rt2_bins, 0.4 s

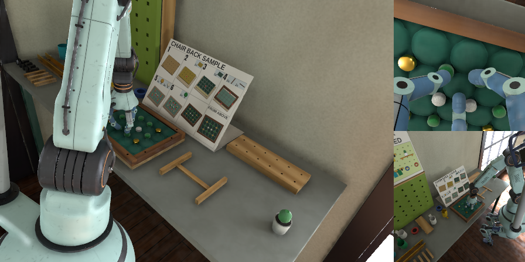R 304 186 61, 0 -1 -100, 47 89 -1, 27, tips 0 -21 147, 19 11 146, -19 11 147. Base. Camera -320 -393 678, 73 35 -59, 50 -86 12

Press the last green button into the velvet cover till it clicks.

0 128 129 124 128 128 128 205 128 127 128 128 128 128 128 128 128 128 128 128
